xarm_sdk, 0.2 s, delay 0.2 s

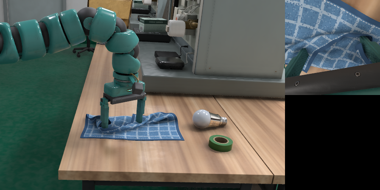R 605 -382 16, -1 0 -100, -98 19 1, 110. Camera -44 -985 421, 73 60 -34, 66 -75 7
arm.set_servo_cartesian([604.5, -381.9, 16.0, 179.6, 0.1, -101.1])
arm.set_gripper_position(848)

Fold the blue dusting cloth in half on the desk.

arm.set_servo_cartesian([590.2, -377.9, 25.7, 185.6, -0.1, -101.1])
